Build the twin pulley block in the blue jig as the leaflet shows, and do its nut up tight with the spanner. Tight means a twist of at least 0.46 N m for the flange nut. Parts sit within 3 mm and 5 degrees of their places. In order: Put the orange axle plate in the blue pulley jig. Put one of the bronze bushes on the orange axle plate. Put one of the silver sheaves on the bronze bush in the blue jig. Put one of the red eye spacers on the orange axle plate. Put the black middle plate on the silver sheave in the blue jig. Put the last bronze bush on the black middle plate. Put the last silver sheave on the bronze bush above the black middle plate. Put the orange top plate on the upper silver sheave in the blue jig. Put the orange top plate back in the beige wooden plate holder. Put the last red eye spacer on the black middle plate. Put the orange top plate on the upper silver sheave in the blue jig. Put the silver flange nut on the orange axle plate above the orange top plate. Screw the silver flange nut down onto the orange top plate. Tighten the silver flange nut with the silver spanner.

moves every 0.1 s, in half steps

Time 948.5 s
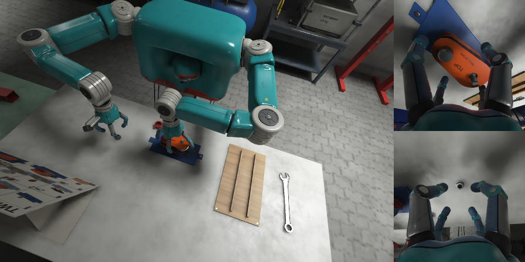C555 R438657352500600500461500592059t500464623i536500623m500536622r464500623e381606395 L499659343511599496528501596098t500562626i578500620m500450628r421500620e564603328

Lt500511498
Lt500504499i508500494r491500493
Lt500502499i505500497
Lt500501499m500498499
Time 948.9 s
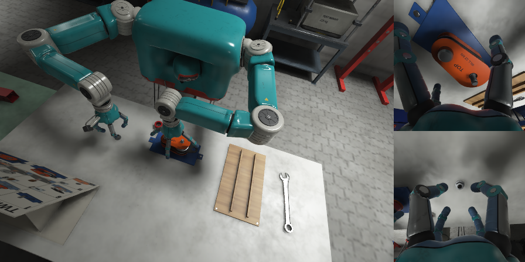C555 R438657352500600500461500592059t500464623i536500623m500536622r464500623e381606395 L499660343511599496529501596126t500572624i595500609m500428624r406500610e564603328

L504488508500502500500r498500499
L505478513502500501500
L505472511500484500500
L503474502497462501500
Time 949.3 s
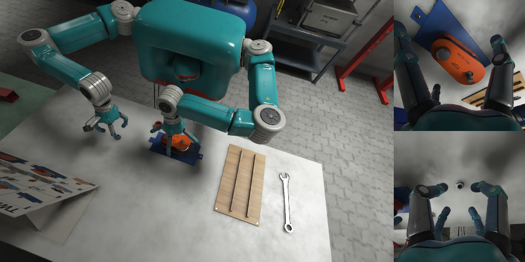C555 R439657352500600500461500592059t500464623i536500623m500536622r464500623e381606395 L500656344510599496524501597126t500573623i597500608m500427623r403500608e565601328

L500482500493434503500
L500490500491412503500
L500496500491402503500
L500496500491396503500
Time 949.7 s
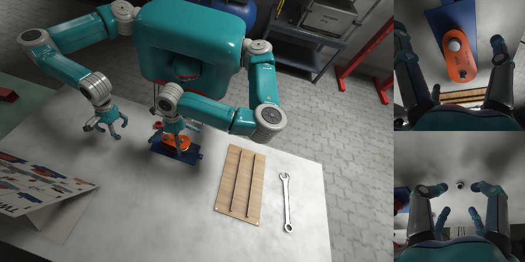C555 R438657352500600500461500592059t500464623i536500623m500536622r464500623e381606395 L500654344510599497464507593126t500573623i597500608m500427623r404500609e565601328

L501496503489396502500
L501498503489402502500
L499498502491420503500
L500498500493440503500
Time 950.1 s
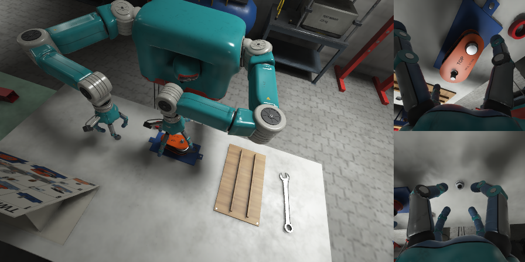C555 R438657352500600500461500592059t500464623i536500623m500536622r464500623e381606395 L500654344511599497412511547126t500573623i596500608m500427623r404500609e565602328

L501498503497464501500
L501496503499484502500
hold
hold
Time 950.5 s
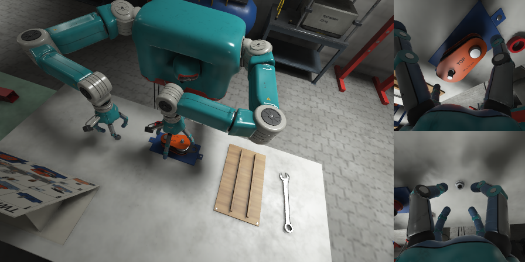C555 R438657352500600500461500592059t500464623i536500623m500536622r464500623e381606395 L500655344510599498405510530126t500573623i596500608m500427623r404500609e565602328

hold
L502504501498500496500
L501512503496500495500
L499514502
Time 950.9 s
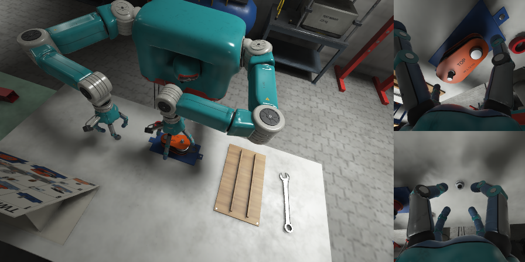C555 R438657352500600500461500592059t500464623i536500623m500536622r464500623e381606395 L500656344512599496406513530126t500573623i596500608m500427623r404500609e564602328

L500514500
L502512501
L501506503
L501502503
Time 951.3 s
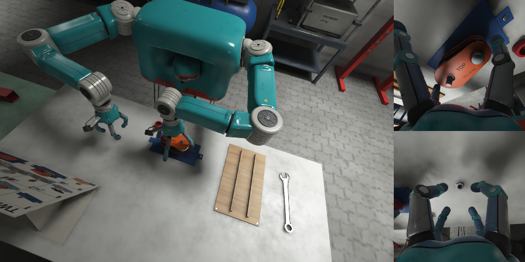C555 R438657352500600500461500592059t500464623i536500623m500536622r464500623e381606395 L500659344512599496406513530126t500573623i596500608m500427623r404500609e564604329

hold
hold
L501496503
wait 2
L501496503498496499500t500495500m500504500
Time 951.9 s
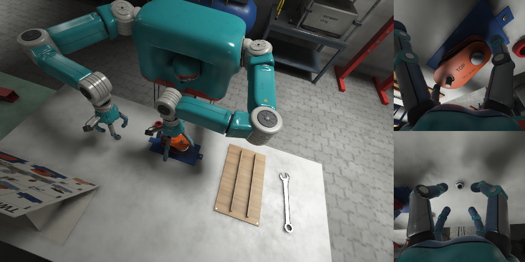C555 R438657352500600500461500592059t500464623i536500623m500536622r464500623e381606395 L500660344512599496405513530126t500573623i596500608m500427623r404500609e564604329

L501494506498494496500t500494500m500505500
L502494504499496497500m500505500
Lt500496500m500505500
Lt500498501m500504501
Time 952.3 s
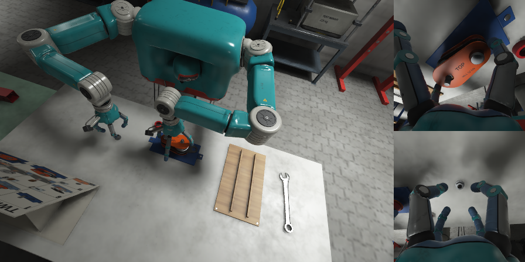C555 R438657352500600500461500592059t500464623i536500623m500536622r464500623e381606395 L500659344514599496405515527123t500568623i596500608m500432623r404500609e563604329

Lt500490503i497500503m500515504r502500502
Lt500482504i495500504m500526504r505500504
Lt500479503i495500504m500530503r507500505
Lt500479502i495500504m500531502r506500505
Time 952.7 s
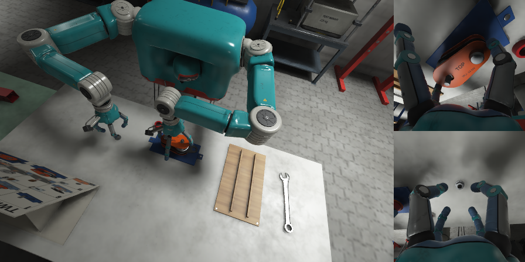C555 R438657352500600500461500592059t500464623i536500623m500536622r464500623e381606395 L500659344514599496405515528119t500566624i592500612m500434624r408500612e563604329

Li495500504m500530502r505500504
Li495500504r506500504
Li494500504
Li494500504r504500503
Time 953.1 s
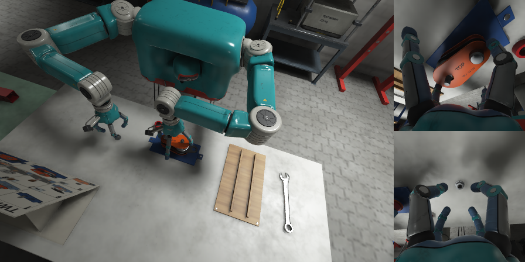C555 R438657352500600500461500592059t500464623i536500623m500536622r464500623e381606395 L500659344514599496405515528118t500566624i586500617m500434624r416500617e563604329

Li495500503r505500503
Li495500503
L502496501501500506500r502500501
L502494501503500509500i497500502r501500501
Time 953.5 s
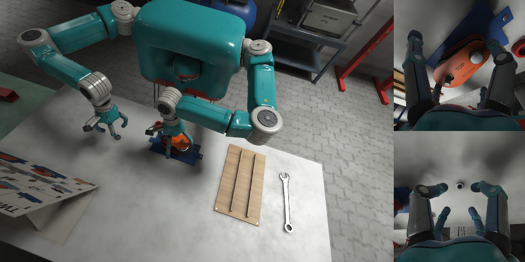C555 R438657352500600500461500592059t500464623i536500623m500536622r464500623e381606395 L500659344513599496405513528118t500566624i581500619m500434624r419500620e564604328

L503494502504498512500i498500501r502500501
L502492501504498512500r501500500
L502492501502500511500r498500499
L502492501502500511500i499500500r500500499
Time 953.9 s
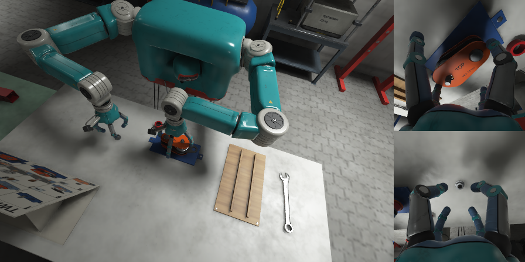C555 R438657352500600500461500592059t500464623i536500623m500536622r464500623e381606395 L500658344503600499404503528118t500566624i579500621m500434624r418500619e569605328

L502494501503500507500
L499496502502500504500i498500501r501500500
L499496502i497500501r503500501
L502496501m500531502r504500502
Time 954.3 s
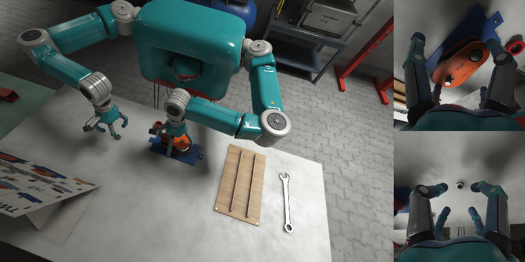C555 R439657352500600500461500592059t500464623i536500623m500536622r464500623e381606395 L500658344500600500404500529118t500565624i577500621m500434624r421500620e571606328

hold
hold
L500494500
L499492502
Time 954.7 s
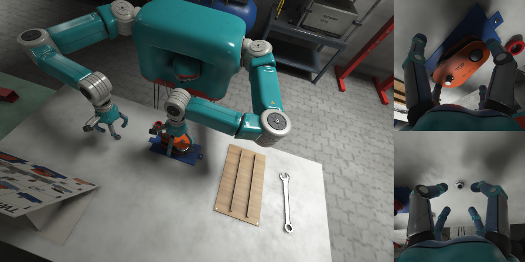C555 R438657352500600500461500592059t500464623i536500623m500536622r464500623e381606395 L500658344500600500404500529118t500566624i575500622m500434624r424500622e571606328

L501488503
L502486501
L502484501
L499484502500502500500
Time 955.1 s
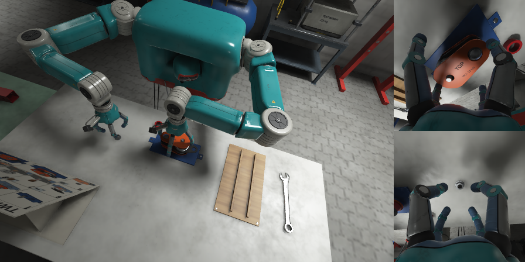C555 R438657352500600500461500592059t500464623i536500623m500536622r464500623e381606395 L500656344500600500404500529117t500565624i575500622m500435624r424500622e571605328

L499486502
L501486503
L501484503
L501484503
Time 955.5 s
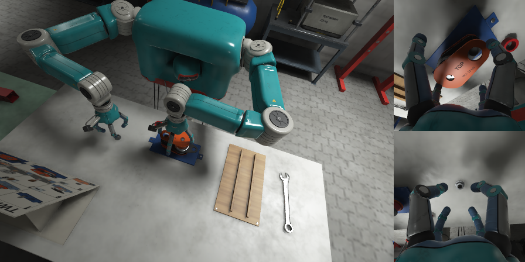C555 R438657352500600500461500592059t500464623i536500623m500536622r464500623e381606395 L500653344500600500404500529117t500565624i575500622m500435624r424500622e571603328

L501486503
L500486500
L500486500
L501486503
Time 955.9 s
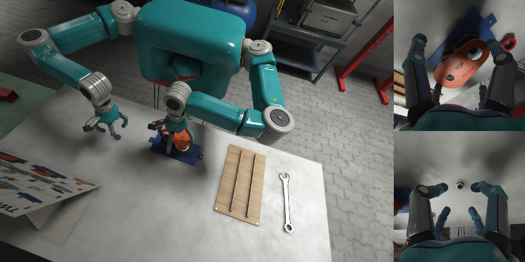C555 R438657352500600500461500592059t500464623i536500623m500536622r464500623e381606395 L500651344500600500404500529117t500565624i575500622m500435624r424500622e571602328

L501490503
hold
hold
hold
L507488500
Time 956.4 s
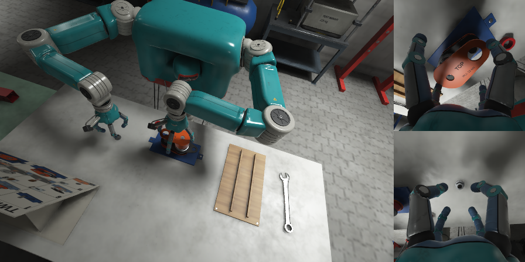C555 R438657352500600500461500592059t500464623i536500623m500536622r464500623e381606395 L500650344500600500404500529117t500565624i575500622m500435624r424500622e571601328

L515480496
L531482487
L548488480
L566492470
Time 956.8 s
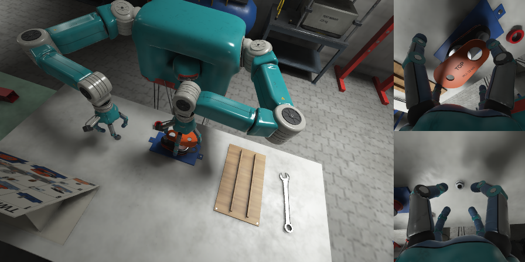C555 R438657352500600500461500592059t500464623i536500623m500536622r464500623e381606395 L508648340500600500404500529117t500565624i575500622m500435624r424500622e578600328

R505498503500502500500 L579494462
R521500512500514500500 L586496460500502500500
R540502520500526500500 L586498460500504500500
R551500525500532500500 L585500461500506500500
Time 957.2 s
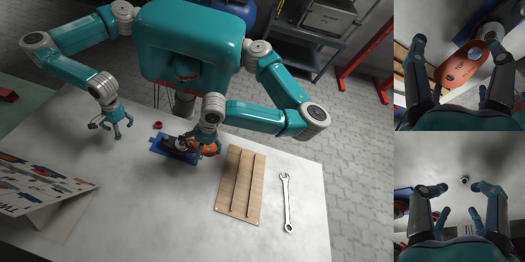C555 R443657354500600500471500596059t500464623i536500623m500536622r464500623e383607393 L525648333500600500405500531117t500565624i575500622m500435624r424500622e597599332

R554500527499536502500 L583502460500508500500
R557500527499538502500 L585502461498508499500
R557500527500536500500 L588502461498506499500
R557502527500536500500 L587502462501506498500
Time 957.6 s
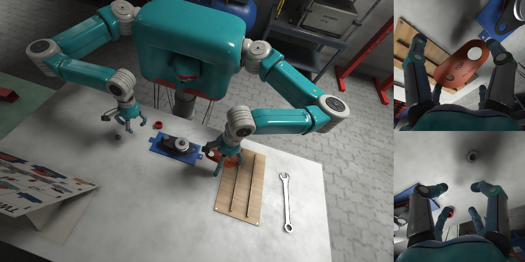C555 R457658361500600500501500600059t500464623i536500623m500536622r464500623e389610388 L546649323500600500407500536117t500565624i575500622m500435624r424500622e615597340

R558502528500536500500 L585504461501506498500
R557502527500536500500 L584514463500506500500
R556504529500538500500 L583528465500508500500
R556502529500538500500 L568546469
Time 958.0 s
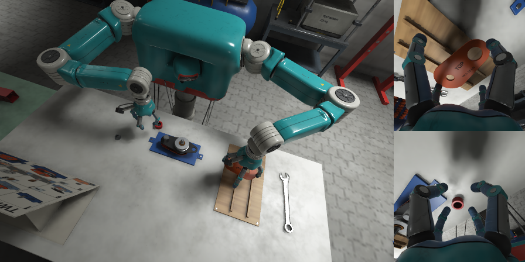C555 R469660367499600500529500596059t500464623i536500623m500536622r464500623e398613382 L564654315500600500409500541117t500565624i575500622m500435624r424500622e626595349

R555500526500536500500 L551560475498504499500
R549502524500532500500 L532560485
R539502522500526500500 L515548496
R523500513498514499500 L504532501
